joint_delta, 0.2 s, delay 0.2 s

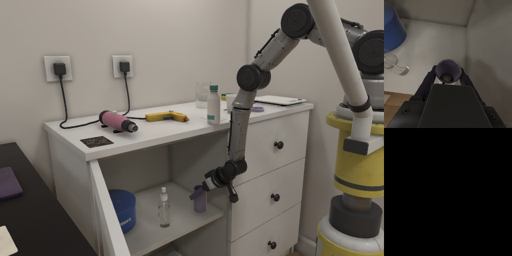R joints -11 66 63 46 8 -43 -1, 515 73 73, 73 4 -68, 5 -100 0, 52. Camera -240 711 583, 75 -61 -24, -63 -78 -1

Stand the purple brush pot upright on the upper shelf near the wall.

R502537473471501518496490
